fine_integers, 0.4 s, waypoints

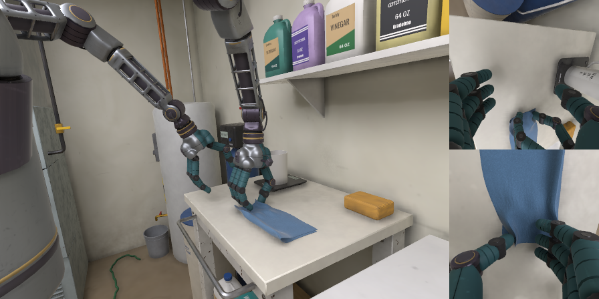R 724 -394 33, -7 6 -100, -70 71 9, 47, tips 0 -38 232, 37 37 235, 0 37 235, -37 37 235. L 813 -211 110, 33 -33 -88, 63 -62 47, 139, tips 0 86 232, 37 -82 235, 0 -82 235, -37 -82 235. Camera -175 -634 424, 92 35 -18, 34 -94 -9
72400,-39421,3293,11748,-28677,-1219,4686,0,-3768,23169,3685,3727,23476,0,3748,23458,-3685,3743,23480,81276,-21071,10996,24763,10272,2488,13945,0,8564,23196,3685,-8236,23487,0,-8211,23487,-3685,-8217,23494

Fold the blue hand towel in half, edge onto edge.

71931,-38940,3170,11743,-28631,-1305,6535,0,-5275,23194,3685,4469,23480,0,4487,23470,-3685,4430,23492,81301,-21076,10969,24768,10272,2487,13967,0,8470,23245,3685,-8190,23478,0,-8221,23480,-3685,-8197,23485
